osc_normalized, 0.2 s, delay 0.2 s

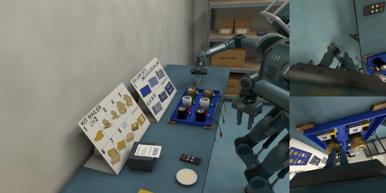R 467 -291 887, 17 66 -73, -97 26 2, 12. L 310 335 979, 0 0 -100, 70 -71 0, 39. Base. Camera 576 1215 1605, 16 -87 -47, -99 -13 -10

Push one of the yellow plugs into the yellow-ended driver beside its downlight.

[0.001, 0.001, -0.033, 0.000, 0.000, 0.000, 1.00, 0.000, 0.000, 0.000, 0.000, 0.000, 0.000, 0.29, 0.000, 0.000, 0.000]
